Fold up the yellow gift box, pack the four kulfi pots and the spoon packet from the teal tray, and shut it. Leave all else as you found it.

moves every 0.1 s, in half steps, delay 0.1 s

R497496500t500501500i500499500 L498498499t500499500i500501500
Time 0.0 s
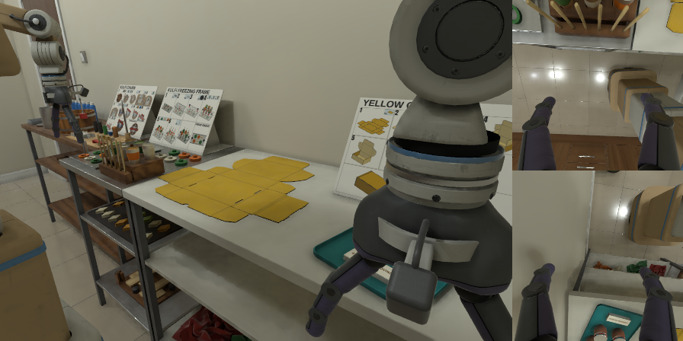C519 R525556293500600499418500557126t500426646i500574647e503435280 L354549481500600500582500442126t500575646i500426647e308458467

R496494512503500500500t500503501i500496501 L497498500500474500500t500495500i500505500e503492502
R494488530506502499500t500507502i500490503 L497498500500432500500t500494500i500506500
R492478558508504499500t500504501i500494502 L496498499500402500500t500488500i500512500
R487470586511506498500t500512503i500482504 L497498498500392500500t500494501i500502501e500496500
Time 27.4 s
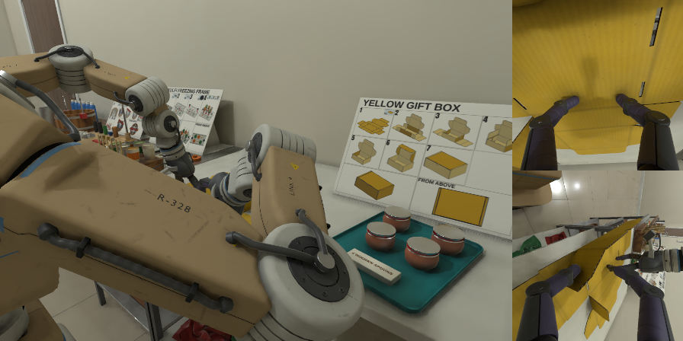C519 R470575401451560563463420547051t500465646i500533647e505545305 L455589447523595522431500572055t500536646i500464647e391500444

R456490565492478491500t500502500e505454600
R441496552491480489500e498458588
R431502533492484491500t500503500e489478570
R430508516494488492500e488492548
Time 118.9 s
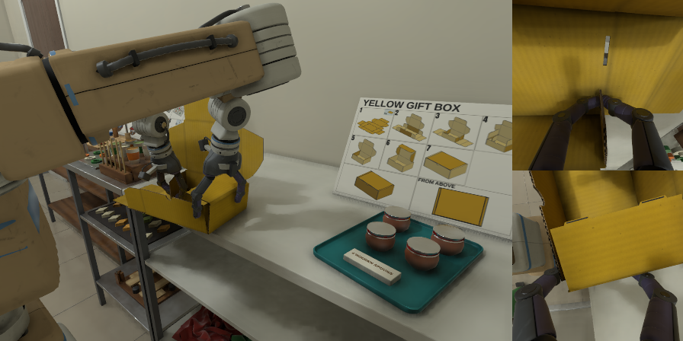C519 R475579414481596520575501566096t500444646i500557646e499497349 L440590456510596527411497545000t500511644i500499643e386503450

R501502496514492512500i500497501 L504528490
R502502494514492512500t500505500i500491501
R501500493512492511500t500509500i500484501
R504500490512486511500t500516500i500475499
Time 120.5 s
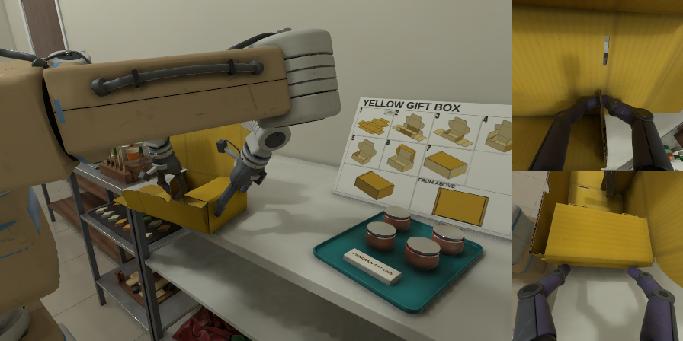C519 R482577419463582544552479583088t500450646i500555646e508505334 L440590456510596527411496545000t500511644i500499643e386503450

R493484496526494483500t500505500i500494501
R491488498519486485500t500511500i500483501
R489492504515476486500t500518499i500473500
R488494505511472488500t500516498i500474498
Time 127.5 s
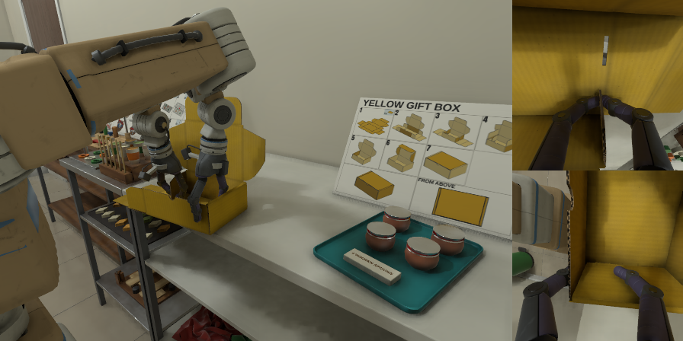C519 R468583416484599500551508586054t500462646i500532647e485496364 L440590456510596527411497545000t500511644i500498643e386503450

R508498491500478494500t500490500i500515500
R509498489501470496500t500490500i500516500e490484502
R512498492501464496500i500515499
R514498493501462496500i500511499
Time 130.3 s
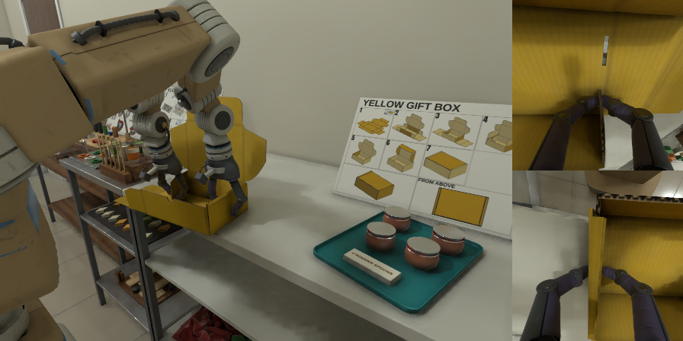C519 R479587422506599508415501552020t500480645i500517645e478492367 L440590455511596527411497545000t500511644i500498643e386503450

Rt500506500i500495500
Rt500508499i500493499
Rt500506499i500494499
Rt500501500i500494500
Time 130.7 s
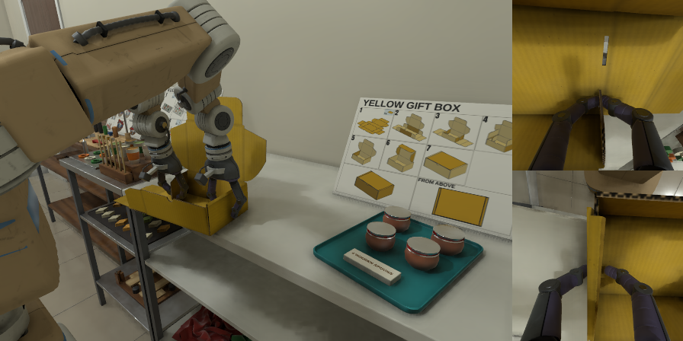C519 R478587422506599508415501552018t500482646i500517647e478492367 L440590455511596527411497545000t500511644i500498643e386503450

Ri500495500
Ri500495500
Rt500508497i500492496
Rt500520491i500476487
Rt500530484i500463475
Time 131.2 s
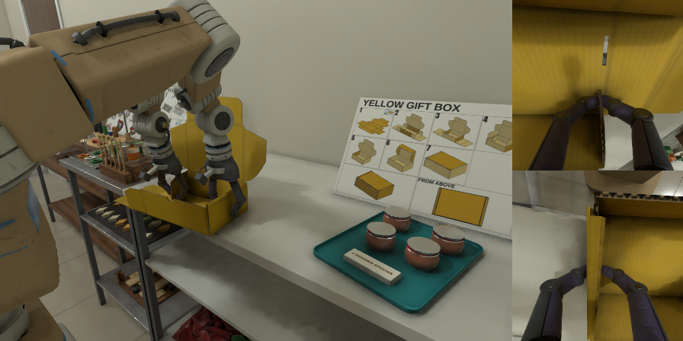C519 R478587422506600508415501552012t500483647i500511647e478492367 L440590455511596527411497545000t500510644i500498643e386503450

Rt500531482i500460472
Rt500529482i500465475
Rt500529483
hold
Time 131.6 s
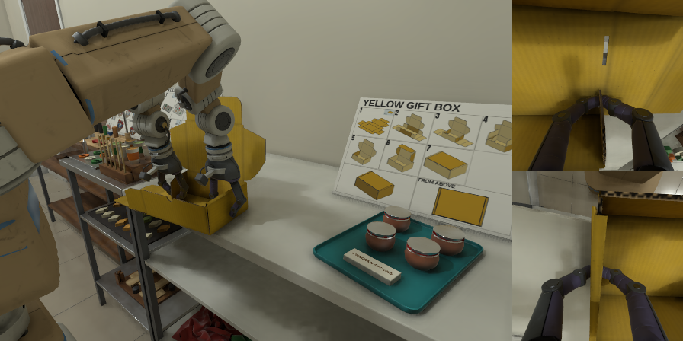C519 R479587422506599508415501553002t500488645i500506644e479492367 L440590455511596527411497545000t500511644i500498643e386503450

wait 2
R494498498500502500500 L498526496
R492498493500506500500 L501526496
R489498491502508501500 L501524496
R489498488502508501500 L503522497
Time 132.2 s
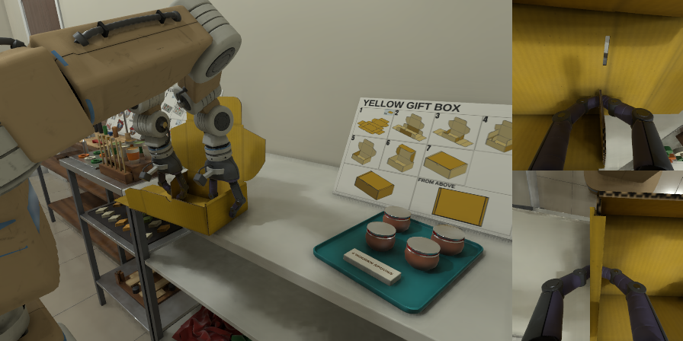C519 R478587421507599508416501555002t500488645i500507644e479491366 L440590455510596526411497545000t500511644i500498643e386503450

R488498487499508502500 L507520498
R489498485499510502500 L510518498
R491498486500510500500 L510518498
R489498488500508500500 L510516498
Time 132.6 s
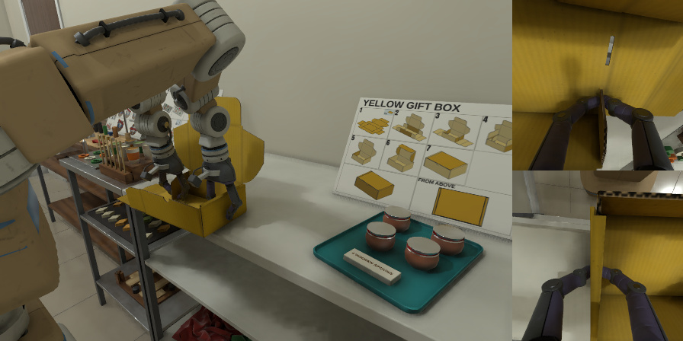C519 R477587419507600508420501560002t500488645i500507644e480491365 L441590455510596526411497546000t500511644i500498643e387503449

R491498489500508500500 L510516498
R492498491500508500500
R494498492
hold
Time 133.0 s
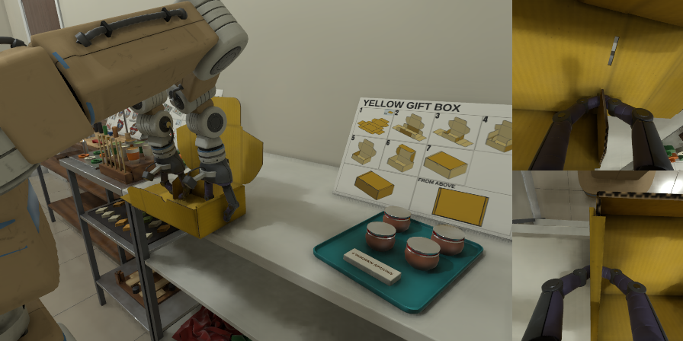C519 R476587417508599507424501565002t500488645i500507644e481490364 L442590455510596526411497546000t500511644i500498643e387503448

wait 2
Rt500515493i500481490
Rt500499500i500499500
Rt500498500i500502500
Rt500496500i500504500
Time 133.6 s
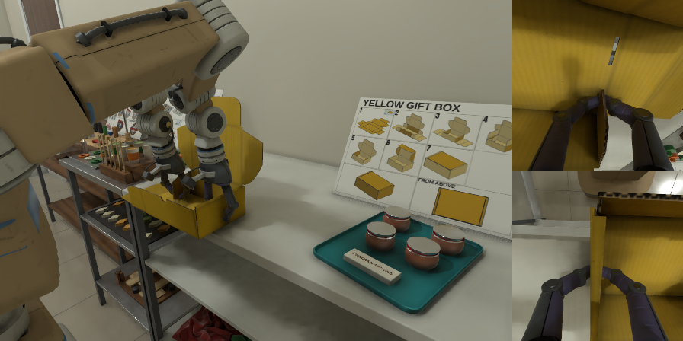C519 R476587417507599507424501565004t500487645i500507645e482490364 L442590455510596526411497546000t500511644i500498643e387503448

Rt500491500i500512500
Rt500490500i500513501
Rt500494501
Rt500499500i500505501
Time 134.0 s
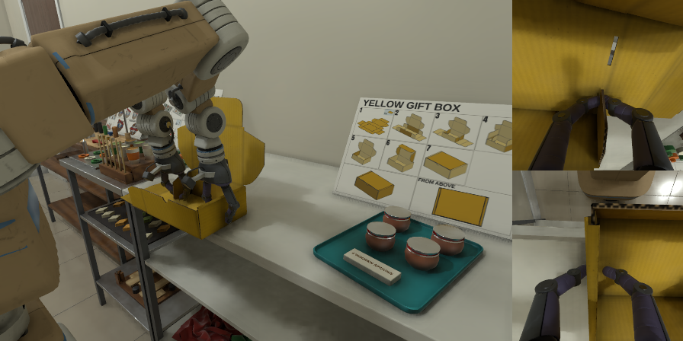C519 R475587416507599507424501565023t500477645i500517645e482490364 L443590455510596526411497546000t500511644i500498643e388503448

R500490500503500500500t500501500i500502501
R500472500504498498500t500501500
R501442498504498495500
R501412498503500497500
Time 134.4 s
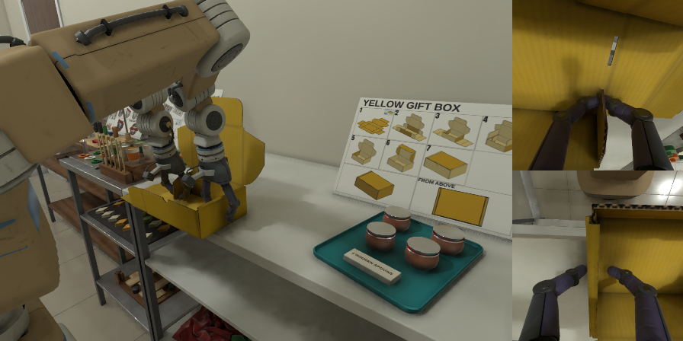C519 R475585417508599509423500564030t500476646i500523646e482489363 L443590455510596526411497546000t500511644i500498643e388503448

R500410497t500502500i500497499
R498440499t500509497i500486495
R500470500t500510500i500490500
R499486502t500504499i500494499
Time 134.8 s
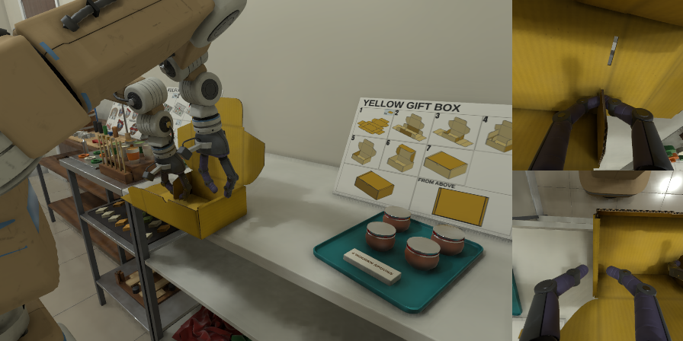C519 R476569416509599510423500564022t500480645i500518645e481479359 L443590455510596526411497546000t500511644i500498643e388503448

R497496500t500511496i500485494
R497502500t500502501i500498501
R498510499i500502503
R498520499t500498503i500504504
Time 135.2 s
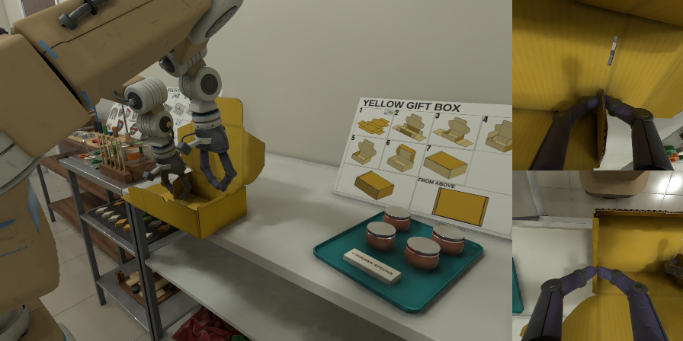C519 R475568417509599510423501564000t500490643i500506642e481479359 L443590455510596526411497546000t500511644i500498643e388503448

R498526496t500503501i500499502
R498526496t500504500i500497501
R498516499t500502500i500496500
R497512500t500503499i500493497
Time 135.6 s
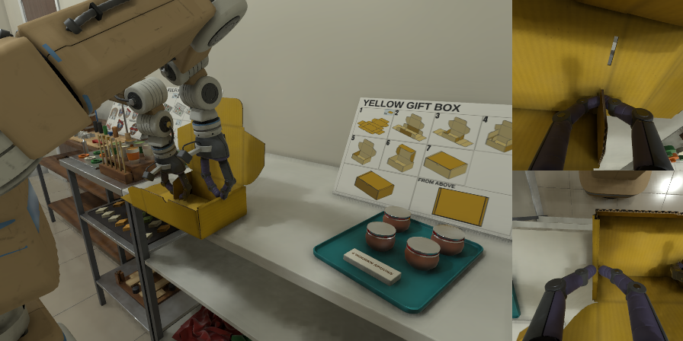C519 R476572416509599510423501564001t500491645i500509647e482481360 L443590455510596526411497546000t500511644i500498643e388503448

Rt500504499i500492496
hold
hold
R497490500
R500474506
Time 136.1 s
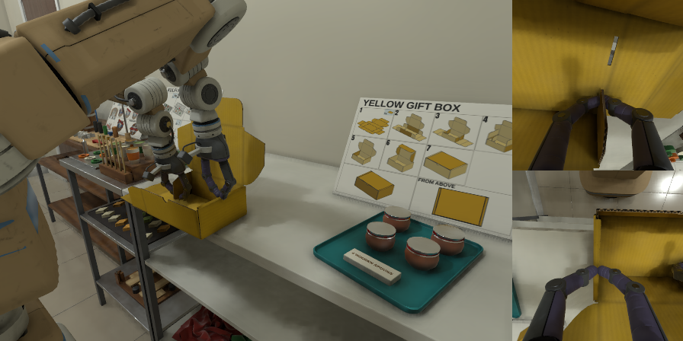C519 R476573416510599510424501564000t500492644i500507646e481482360 L443590455510596526411497546000t500511644i500498643e388503448

R523476528t500504499i500494498
R540490545t500505498i500492497
R529508536t500506498i500491496
R486496485t500507497i500489495 L498498499500500500500
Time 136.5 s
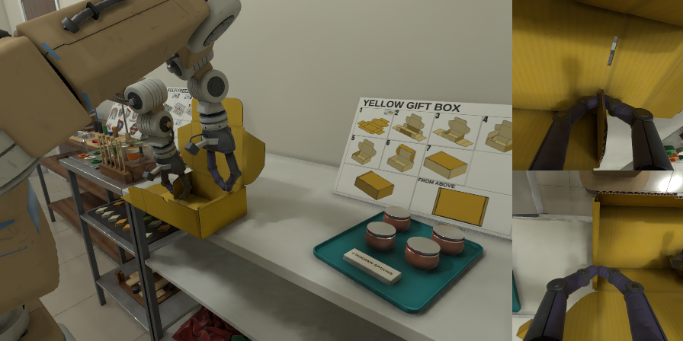C519 R480569422509599509423501564000t500493645i500505646e479482362 L443590455510596526411497546000t500511644i500498643e388503448

Ri500488494
Rt500508496i500487493
Rt500509496i500486493
Rt500510495i500485492
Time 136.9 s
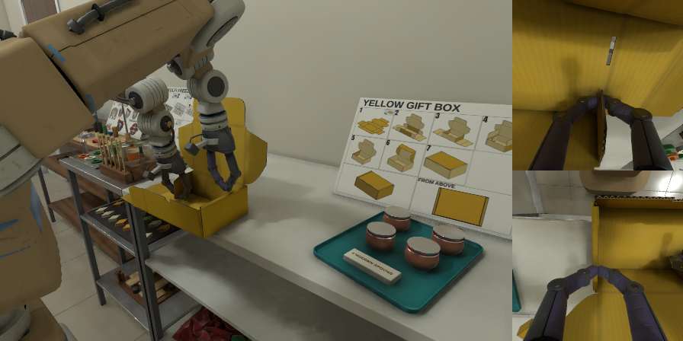C519 R479569420509599510423501564000t500493645i500505645e480481361 L443589455510596527411496546000t500511644i500498643e388503448

R502504501t500511495i500483492
R511522515i500482491
R517532523t500512494i500481490
R512522516t500513494
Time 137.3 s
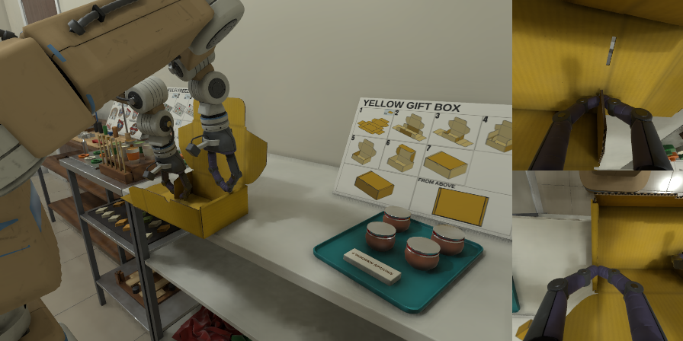C519 R480571421509599510423501564000t500494645i500505646e480483362 L443589455510596527411497546000t500510644i500498644e387502448

R503518508500498500500t500513494i500479488
Ri500478487
Rt500514494i500477487
R499510504t500514493i500476486
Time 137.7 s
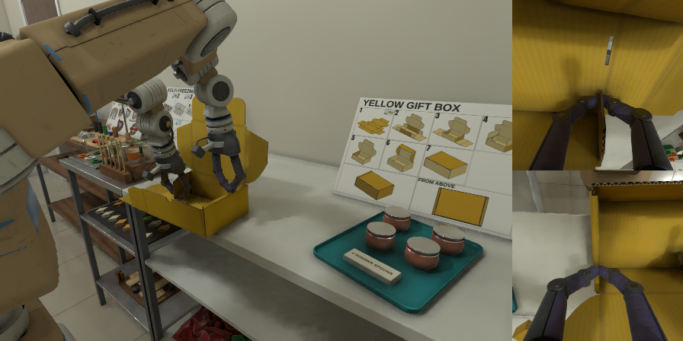C519 R481572423509599509423501564000t500495644i500505646e478485364 L442589455510596527411497546000t500510644i500498644e388503448

R497492503t500515493i500474485
R490476494t500516492i500474484
R468474464t500518490i500473483
R447484436e527468463
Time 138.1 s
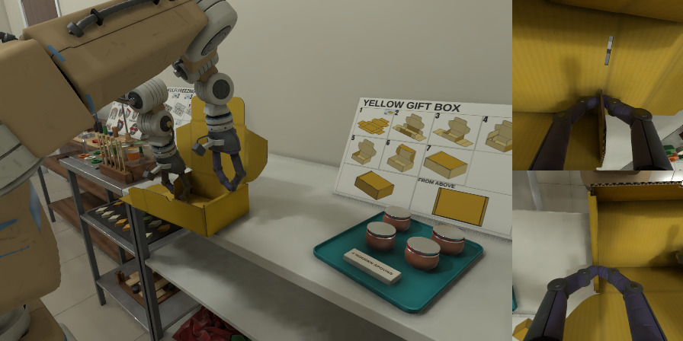C519 R481570423509599509423501564000t500494645i500504645e478483364 L443590455510596526411497546000t500510644i500498644e388503448

R440494426t500519489i500472482
R445502436i500471481
R466514463t500520488i500470480
R485522487t500521488i500469479
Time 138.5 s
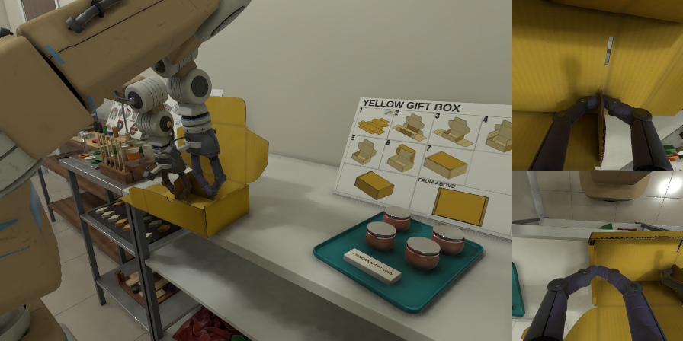C519 R470569410509599510423501564000t500494645i500504645e483478357 L443590455510596526411497546000t500510644i500498644e387503448

R496522499t500522487i500468478
R498518499i500467477
R500512497t500522487i500466476
Rt500522486i500465474
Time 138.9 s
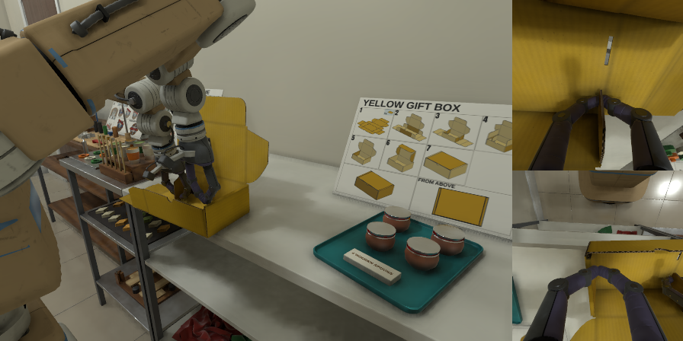C519 R468573409509599510423501564000t500496644i500505646e484480358 L443590455510596526411497546000t500510644i500498644e387503448

Rt500522486i500464473
Rt500523485i500463472
R503498497t500522486i500464473
R504482498t500513492i500475484
R506468502t500497500i500497497
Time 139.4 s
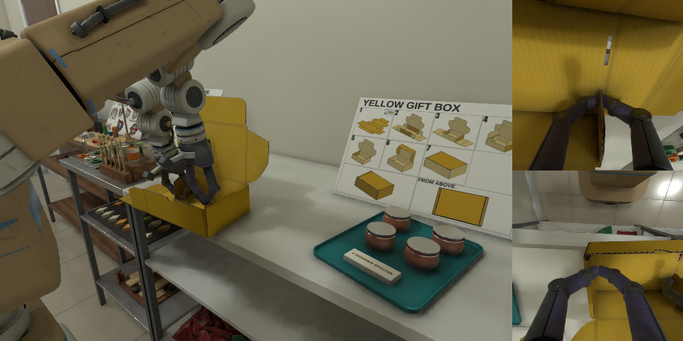C519 R468573409509599509423501564000t500496644i500505646e484481358 L443590455510596526411497546000t500510644i500498644e387503448

R511470515500498500500t500482502i500517501
R518482529500494500500t500490502i500512501
R522488538500492500500t500482502i500521502
R522490538501494498500t500494501i500509501
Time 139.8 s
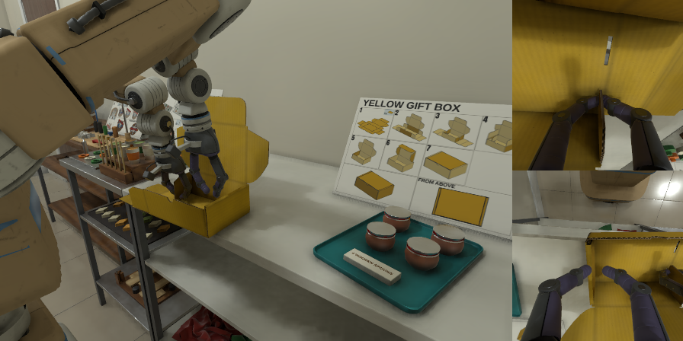C519 R471568414508599509421501562017t500482646i500516646e482479358 L443590455510596526411497546000t500510644i500498644e387503448

R518492531501496498500t500485500i500516500
R512502523501496498500t500484500i500517500
R507532519504498498500
R503562518507498495500e497538521
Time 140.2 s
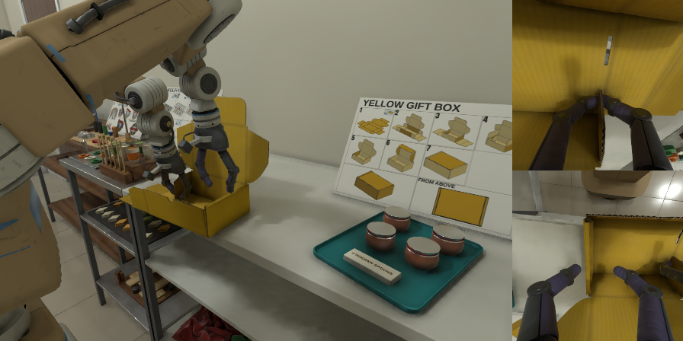C519 R475569420508599510419501559055t500463647i500535647e479480361 L443590455510596526411497546000t500510644i500498644e387503448

R503586521508500494500
R503588521508500494500
R501568511507500495500
R500546503 Lt500481491i500525484
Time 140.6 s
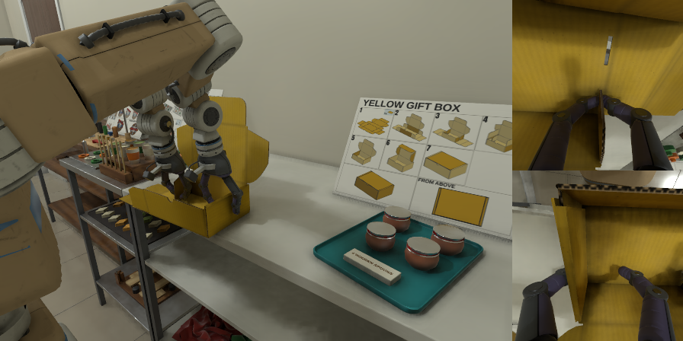C519 R476586425512598514419501559063t500460647i500540647e479490366 L443590455510596526411497546000t500510644i500498644e387503448

R500532500 Lt500495498i500507497
R500524500 L497500500498500499500t500501500i500499500
Rt500500499 L498496499493504496500t500503500i500497500
L500490500487506494500t500501500i500501500
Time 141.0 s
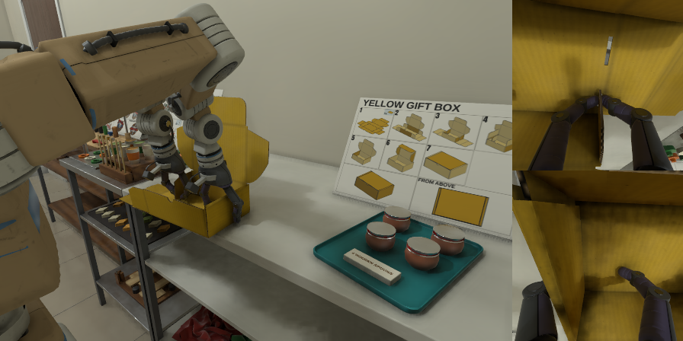C519 R476590425511598517419499559063t500459647i500539645e480495367 L443589455511596525411498546000t500511645i500495645e387503448

L501480498481510489500t500502500i500499500
Rt500501500i500502503 L503474497476512485500t500509500i500489501
R501516496i500503504 L503472497475512486500t500518500i500481501
Rt500502500 L504474495473512485500t500512500i500488501
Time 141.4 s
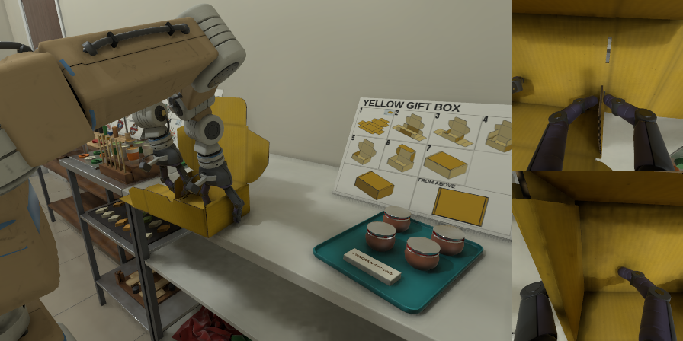C519 R476590425511598517419499558063t500458646i500539644e480495366 L443586454521597510415512552013t500519645i500490645e380502455

L505474497473514485500t500514500i500487501
Ri500504504 L503474497473514485500t500511500i500490501
L503474497473512485500t500509500
Ri500505504 L505476497473512485500t500505500i500494500
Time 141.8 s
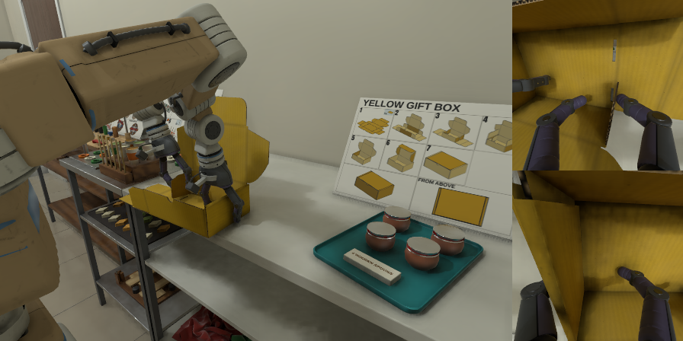C519 R476590425510598518419498558063t500459646i500538645e481495366 L444581453531595490423531555048t500538645i500474646e371502461

Rt500502500 L505478497473512485500t500501500i500497500
Ri500506504 L504478495475512483500t500498500
Rt500503500 L503480497477504480500t500496500
Ri500507504 L503482500480496477500t500495500
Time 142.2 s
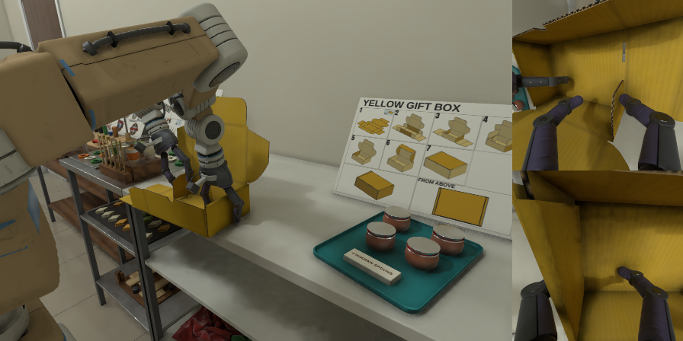C519 R476590425510598518419498558063t500459646i500538646e481495366 L446576452540587470432550554054t500541646i500470646e364505465

L503484500480494474500t500494500
L507486501481492476500
Ri500508503 L518490500483490477500t500495500
Rt500503500 L530494499486486480500
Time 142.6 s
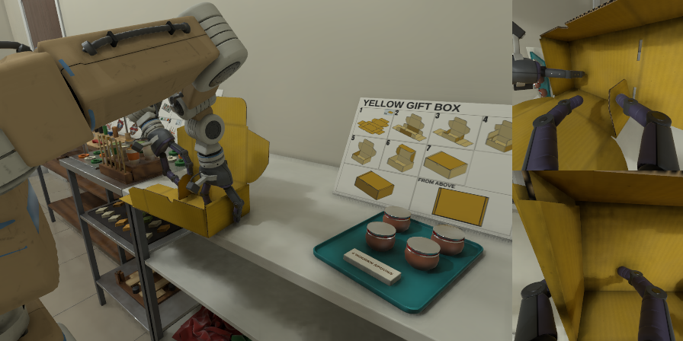C519 R476590425510598518419498558062t500459646i500538647e481495366 L448573452556574462439567542049t500536646i500470646e355512469

Ri500509503 L540498503489484482500t500496500
L544500507492484488500
Ri500510503 L543500511495486490500e521510494
L530498508498490493500e512506495
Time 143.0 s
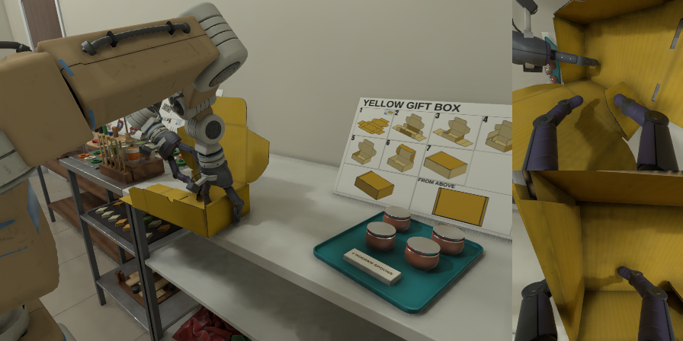C519 R476590425510598518419498558062t500460646i500538647e481495366 L456573454567565463443576531046t500533646i500470646e354518469

L499496502
Ri500510503 L464492493500500497500t500500501
Rt500502500 L434480487
L414468483500498500500t500501500
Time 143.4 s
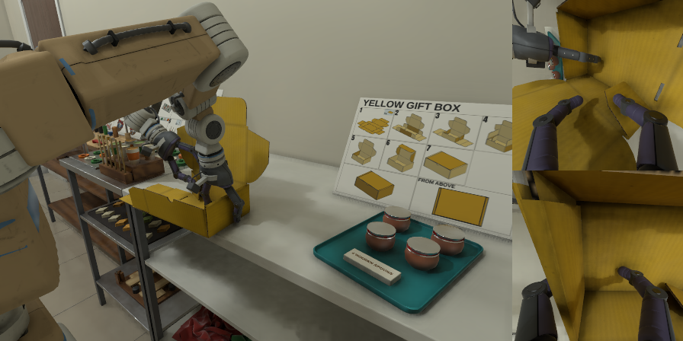C519 R476590425510598518419497558062t500460646i500539647e481495366 L454572453570562465444578529046t500532646i500470646e351519469

Ri500511502 L402460481499494502500t500501499
L399458479499490502500t500503499i500498500
L399464470498488499500t500499500e388482495
Rt500501500 L405476463498488496500t500500501i500497500
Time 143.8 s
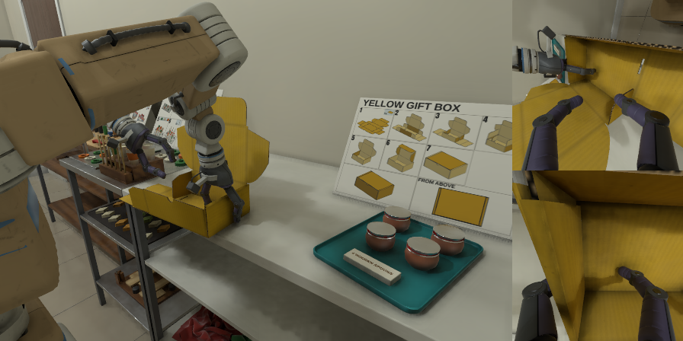C519 R476590425510598518419498558063t500460646i500539646e481495366 L434564450572562470443578525048t500534646i500469646e331517471

Ri500512503 L414488459498488496500t500499500i500498500
L422508459497490497500
L439548457
L467570471497502500500
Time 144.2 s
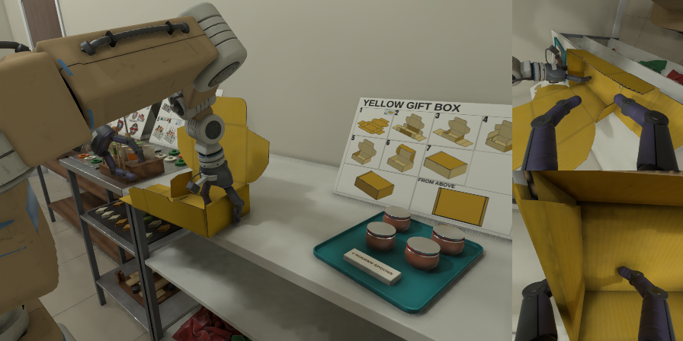C519 R476590425510598518419498558063t500460646i500539646e481495366 L416564442576560475443580520049t500533646i500467646e310516467

L515548513500510500500
Ri500513502 L554512547502518501500
L583494545503522505500
Rt500501500 L589492519505522510500t500501500
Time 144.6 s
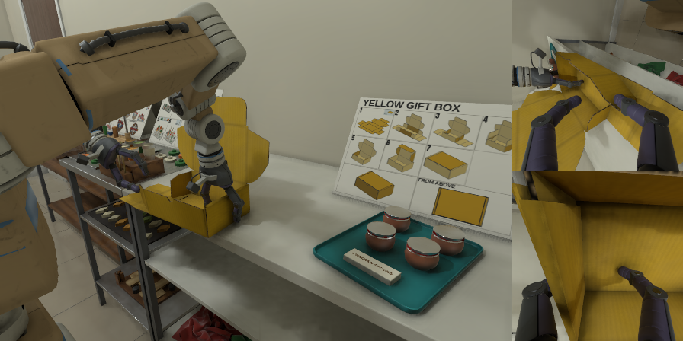C519 R476590425510598518419498558063t500460646i500539646e481495366 L421572446573561469445580524049t500533646i500467646e312521468

L587496488506524511500e623482517
Ri500513502 L572498460506524511500e611478507
L559500435508520512500
L539502425508514509500
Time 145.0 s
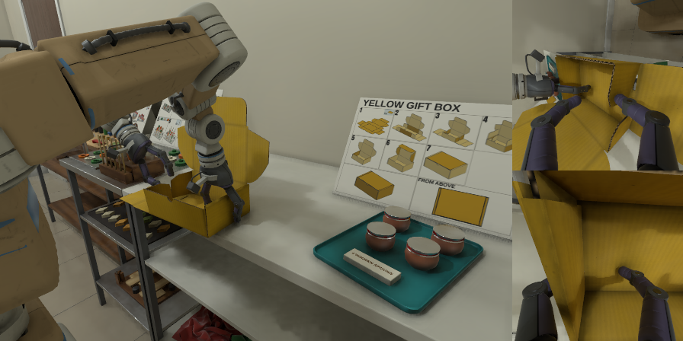C519 R476590425510598518419498558063t500460646i500540646e481495366 L437572442562567459444574537050t500534646i500467646e336518471

Rt500500499 L519502429506510505500
Ri500513502 L504500450502506501500
Rt500499500 L497500473
L498498490
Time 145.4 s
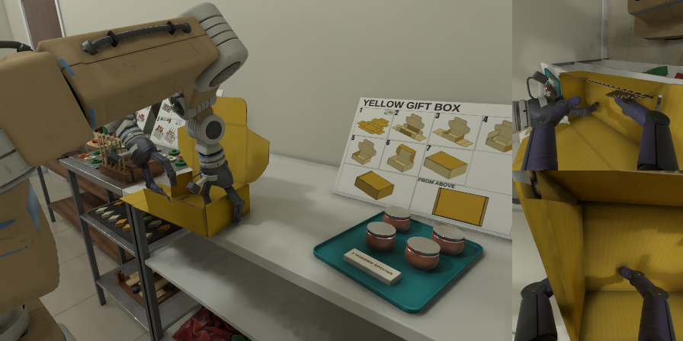C519 R476590425510598518419498558064t500460646i500540646e481495366 L441573429557570457444571543051t500534646i500467646e347517470

L498498499500500500500t500499501
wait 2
Lt500499500
L500500500
L502500501
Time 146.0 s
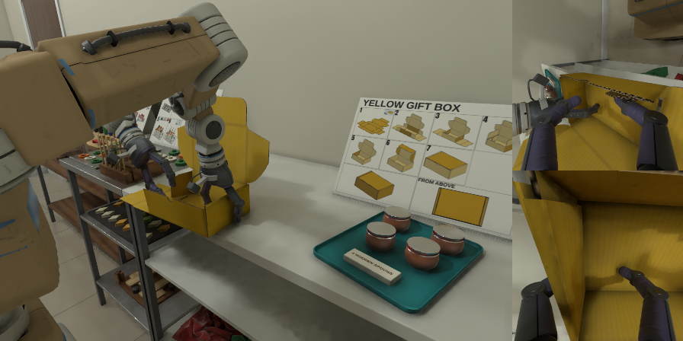C519 R476590425510598518419498558064t500459646i500540646e481495366 L441573429556570457444571543050t500534647i500467646e347518470

hold
hold
L501500517500492500500t500500499
Ri500513503 L501500538500484500500
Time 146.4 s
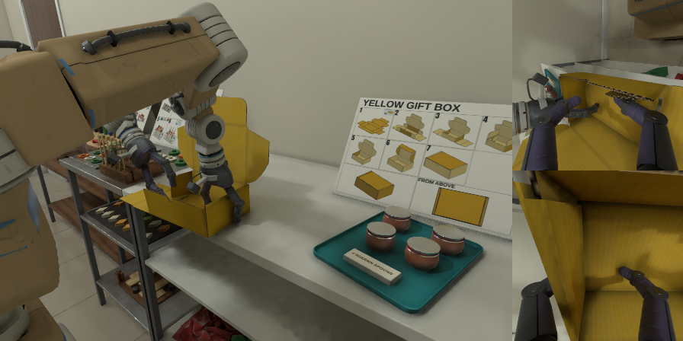C519 R476590425510598518419498558064t500459646i500540646e481495366 L441573429556570457444571543049t500533647i500467646e348518470

L491498559500474503500
L473496567502470504500
L443490559500472497500
L415488548497476492500e382500501
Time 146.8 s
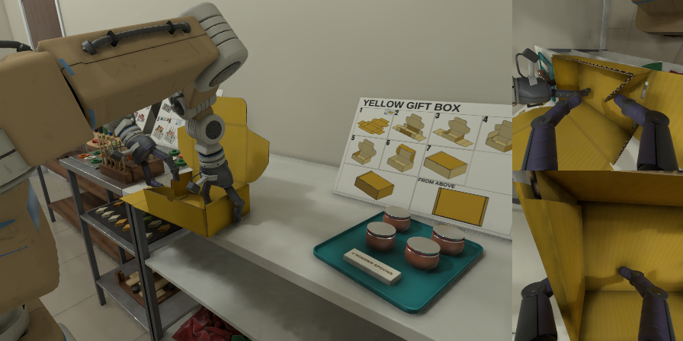C519 R476590425510598518419498558064t500459646i500540647e481495366 L439573440561572467437570534049t500533646i500467646e342518471

L400492532489480491500
Ri500514502 L404500519482480490500
L421514508476478495500
L443524498472478499500
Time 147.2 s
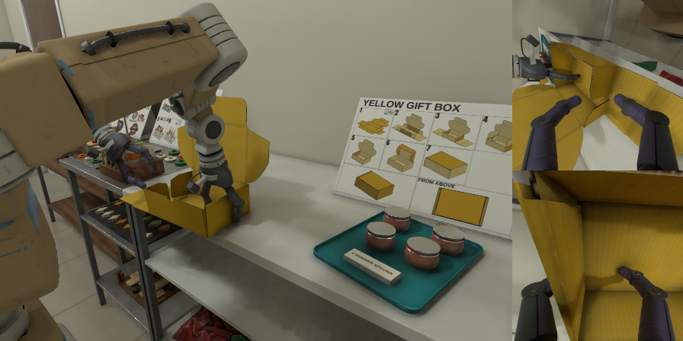C519 R476590425510598518419498558064t500459646i500539647e481495366 L420572448571565473437576518049t500533646i500467646e316519469

L453528493469476502500
L454530492469476502500
L453530493470476503500
L454528495472476502500
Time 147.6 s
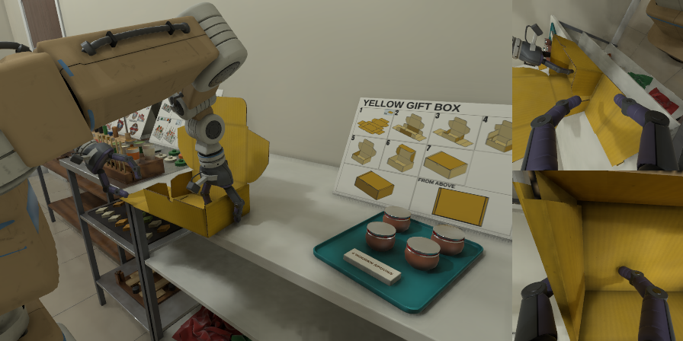C519 R476590425510598518419498558064t500459646i500540647e481495366 L409578448575560473436576490049t500533646i500467646e302521464

L456528493472476502500
Ri500515501 L453530493469476502500
L453532493469476502500
L450532494469476502500
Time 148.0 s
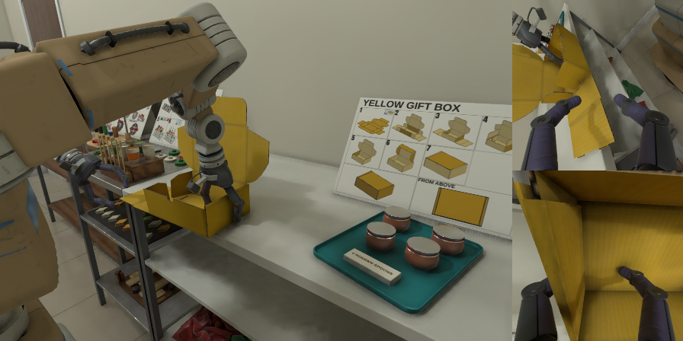C519 R476590425510598518419498558064t500459646i500540647e481495366 L399584447579556474439570463049t500533646i500467646e293521458

L453530493470476503500
L458532493470478503500
L473546495470484503500
L487560499470488503500
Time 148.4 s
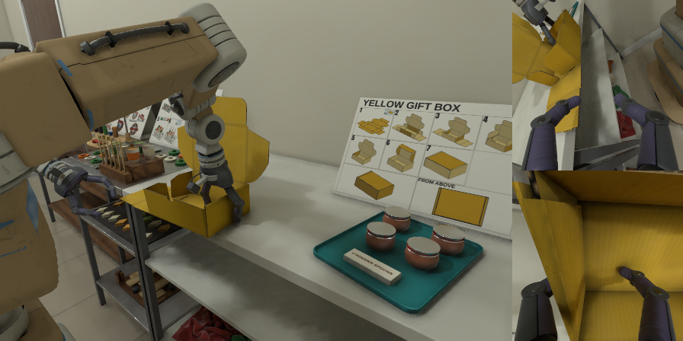C519 R476590425510598518419498558064t500459646i500540646e481495366 L390591446582552476446558439049t500533646i500467646e287520454

Ri500514502 L497560503475494502500
L502550501482496500500
L501528498492498501500
hold
